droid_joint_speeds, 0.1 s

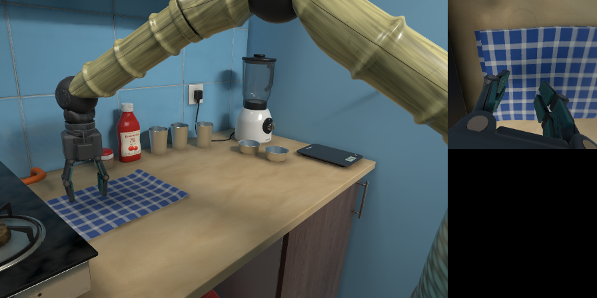R joints 127 -15 16 67 -4 -59 40, 885 89 879, 0 0 -100, -28 -96 0, 59. Torso joints 509. Camera 177 389 1233, 63 -71 -32, -74 -67 5

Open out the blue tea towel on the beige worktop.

[-0.12, -0.04, 0.25, -0.24, -0.29, -0.15, -0.38, 0.57, -0.005]
